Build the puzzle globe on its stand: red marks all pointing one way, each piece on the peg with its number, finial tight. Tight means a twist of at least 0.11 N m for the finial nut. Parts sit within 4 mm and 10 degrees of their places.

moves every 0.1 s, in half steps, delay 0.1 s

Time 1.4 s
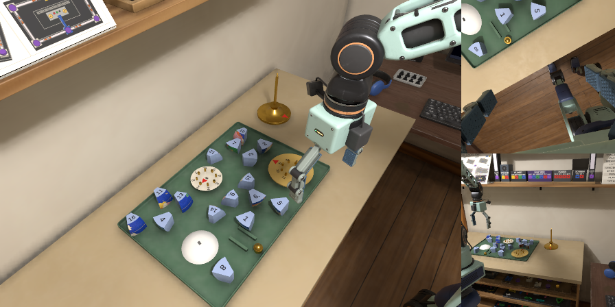C546 R538618354501600503581498559138e609509321

hold
B502502503
B506508510
B511515520
B515523528
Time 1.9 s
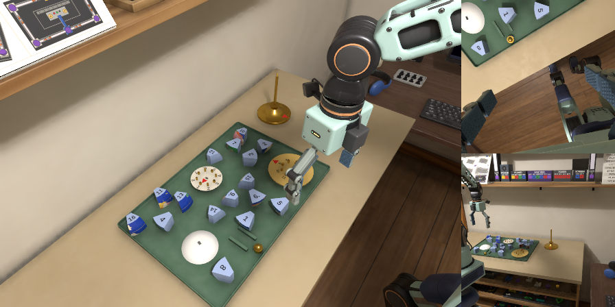C546 R535618352500600503579498561138e608509321

B519528535
B522532540
B523534543
B522533541
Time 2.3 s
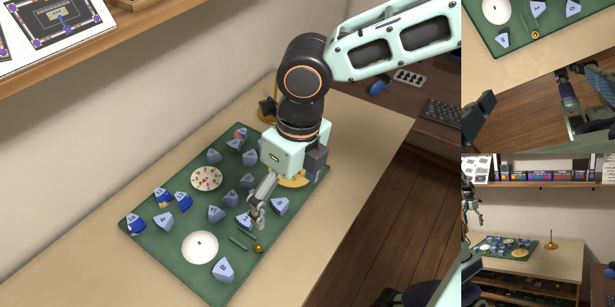C546 R515618340500600503572498569138e593509317

B520531539
B517526533
B513520526
B509512516
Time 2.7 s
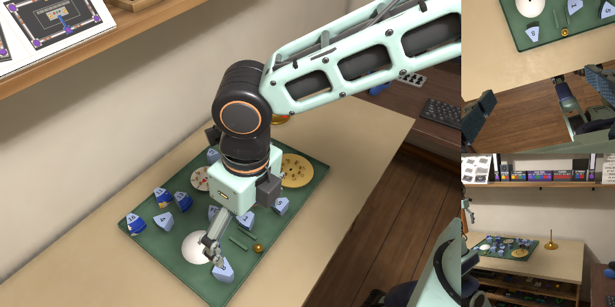C546 R497618325500600503564498577138e576509310

B504505507
hold
hold
hold
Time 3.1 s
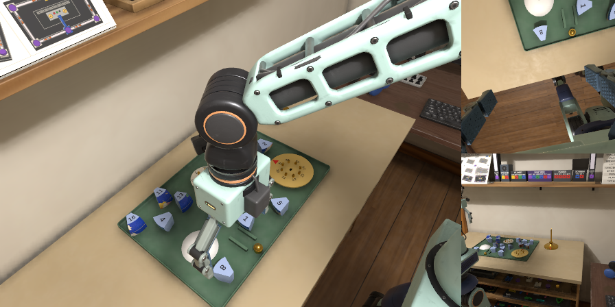C546 R494618322500600503563498578138e572509309

hold
R503500517501502501500
R510500539504504501460
R518500577506506503460
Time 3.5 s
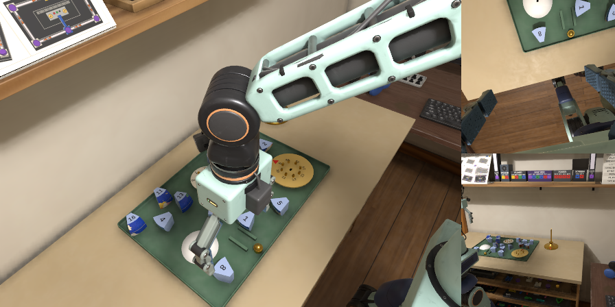C546 R495618325499600504563497577138e572509309

R527500608507510504460
R532500626510512504460
R531502628511512505460
R529502629511512505460
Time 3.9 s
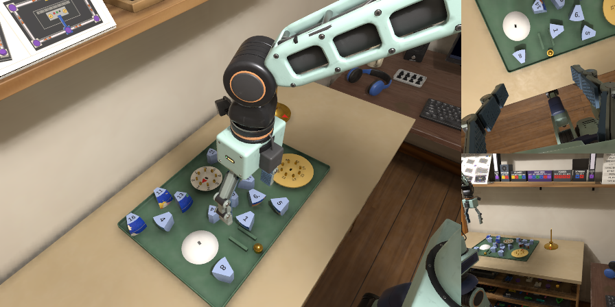C546 R501618348497599510569495572099e575509312

R531500631511510505473
R529498632511510505500
R528498631513512507500
R528496628513512507500
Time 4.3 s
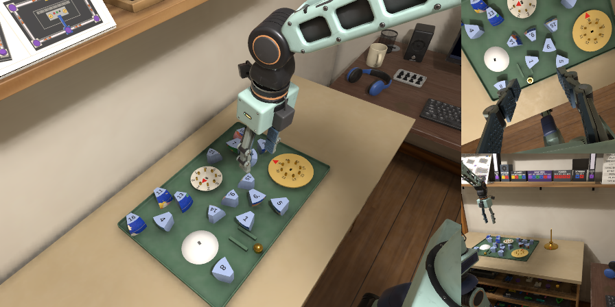C546 R508618376494598517575493566065e574509316

R529492629513512507500
R531492631513512507500
R532496626511512505500
R532500626512512508500
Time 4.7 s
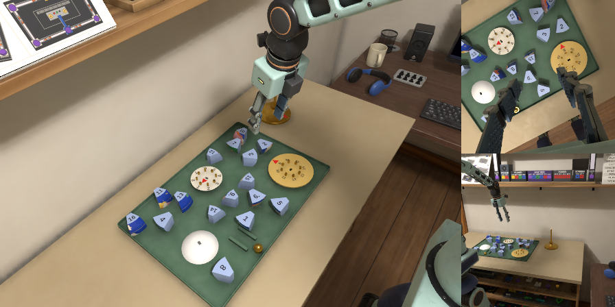C546 R515617404491596526581492558065e570511323

R532502626512512508500
R531500628512512508500
R528500628512510508500
R528514628512510508500e477534566
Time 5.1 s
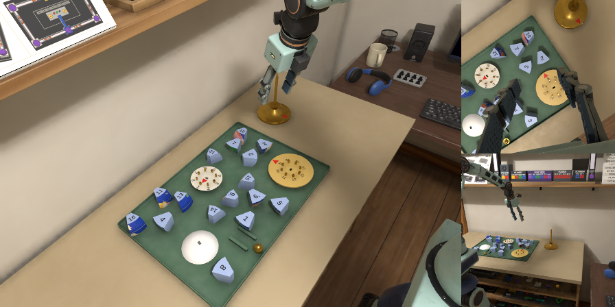C546 R522617431489594534586492550065e565515334

R531532625510510510500e478542573
R528556619510510510500e484550581
R525576614510510510500
R525588608510510510500
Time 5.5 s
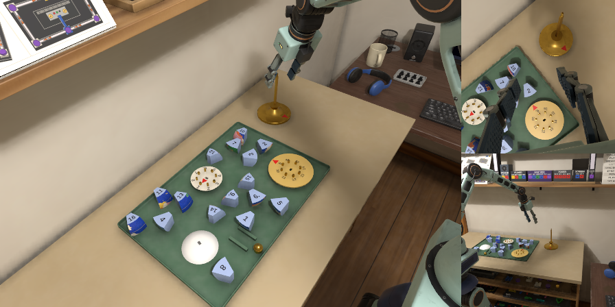C546 R529626458486590540590494543065e560525351

R523594604510508510500
R523600598509508508500
R520602587509506508500
R510598565507504507500
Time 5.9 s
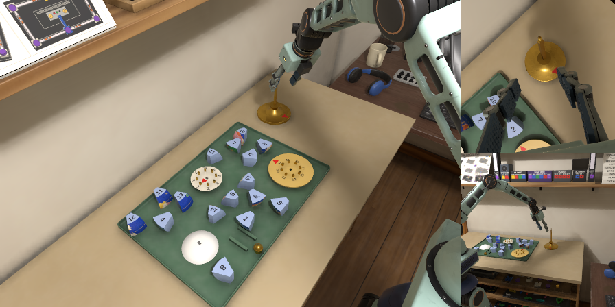C546 R535646480484587546593497537065e561541371

R501588542
R491568527503502503500
R488548519
R492524509
